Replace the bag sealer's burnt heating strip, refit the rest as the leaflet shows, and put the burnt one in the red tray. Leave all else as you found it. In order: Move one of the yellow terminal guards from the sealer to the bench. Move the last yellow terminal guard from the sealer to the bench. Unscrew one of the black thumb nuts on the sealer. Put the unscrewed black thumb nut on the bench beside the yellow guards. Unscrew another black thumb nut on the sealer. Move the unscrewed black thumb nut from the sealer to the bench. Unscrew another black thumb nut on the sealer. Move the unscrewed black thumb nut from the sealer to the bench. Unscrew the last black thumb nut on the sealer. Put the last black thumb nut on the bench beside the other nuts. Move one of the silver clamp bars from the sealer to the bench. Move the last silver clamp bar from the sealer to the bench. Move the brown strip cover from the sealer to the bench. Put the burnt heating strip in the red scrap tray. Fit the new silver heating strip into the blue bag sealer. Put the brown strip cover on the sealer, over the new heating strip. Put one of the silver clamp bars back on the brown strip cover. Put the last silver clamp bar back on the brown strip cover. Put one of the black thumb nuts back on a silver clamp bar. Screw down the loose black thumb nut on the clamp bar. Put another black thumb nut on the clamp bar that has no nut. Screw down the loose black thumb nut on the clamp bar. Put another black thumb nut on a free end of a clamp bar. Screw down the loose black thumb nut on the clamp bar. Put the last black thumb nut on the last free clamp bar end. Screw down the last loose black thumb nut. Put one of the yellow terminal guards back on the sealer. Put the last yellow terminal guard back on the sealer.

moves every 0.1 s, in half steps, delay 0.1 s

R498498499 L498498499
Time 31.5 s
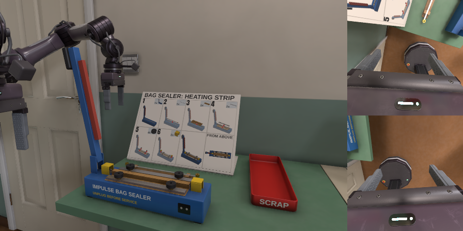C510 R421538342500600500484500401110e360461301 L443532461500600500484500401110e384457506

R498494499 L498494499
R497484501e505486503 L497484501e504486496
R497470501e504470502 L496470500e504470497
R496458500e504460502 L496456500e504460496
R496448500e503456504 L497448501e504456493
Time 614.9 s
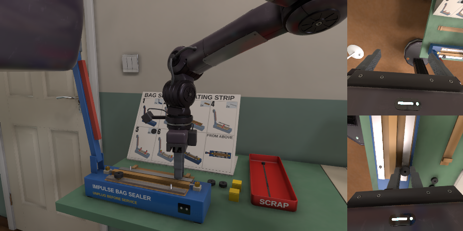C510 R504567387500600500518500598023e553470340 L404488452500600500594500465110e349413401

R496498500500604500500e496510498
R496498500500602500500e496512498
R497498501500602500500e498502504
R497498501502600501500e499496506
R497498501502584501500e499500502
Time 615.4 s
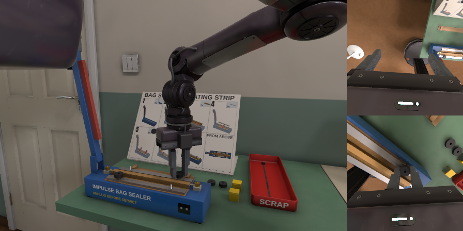C510 R504567387500600499596500530023e553473339 L404488452500600500594500465110e349412401

R497498501500564500500
R497498501500536500500
R497498501502512501500
hold
hold
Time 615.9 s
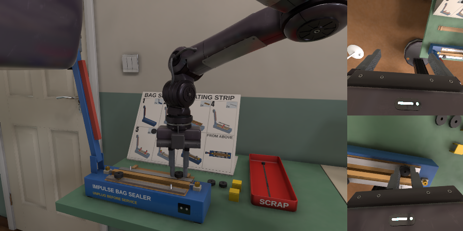C510 R503567387500600499599500489023e553473339 L404488452500600500594500465110e349412401

R497498501502498501514
R497498501502498501509
hold
hold
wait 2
R500500496500486500500
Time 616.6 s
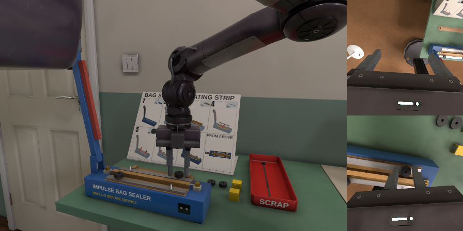C510 R503567388500600500599500490032e553473339 L404488452500600500594500465110e349412401

R502500496500460500500
R501498498500434500500
R501498498501412498500
R499498497501402498500e497484514
R498498499500398500500e497482514
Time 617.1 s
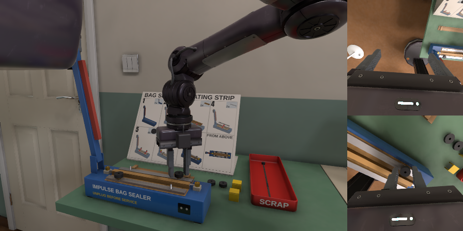C510 R503567387500600500593500537032e553472339 L404488452500600500594500465110e349412401

R500498500500398500500e498484513
R501500498500398500500e499486511
R499498497500398500500e497486510
R499498497500398500500e497484510
R499498497500398500500e497484510
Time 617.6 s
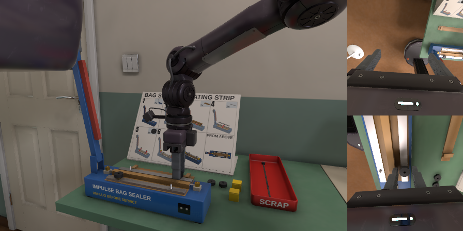C510 R503567388500600500521500598032e553467342 L404488452500600500594500465110e349412401

R499500497500396500500e497486510
R501498498500396500500e497484510
R501498498500398500500e496484512
R500498500500398500500e496484512
R499500497500398500500e496484512
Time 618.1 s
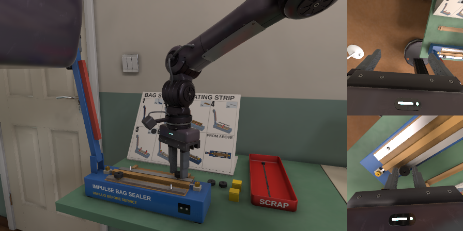C510 R503567388500600500429500571032e552463344 L404488452500600500594500465110e349412401

R499500497502398501500e495482511
R501498498500398500500e494482513
R501498498500398500500e493480514
R501500498500398500500
R500498500500398500500
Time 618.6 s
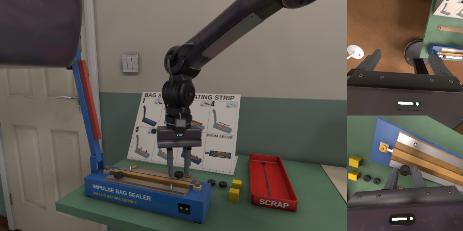C510 R503567388500600500401500490032e551458347 L404488452500600500594500465110e349412401

R498498499499398502500
R499498497500398500500e498496504
R499498497502398501500
R500500496500396500500e500502500
R501498498500398500500e499500502
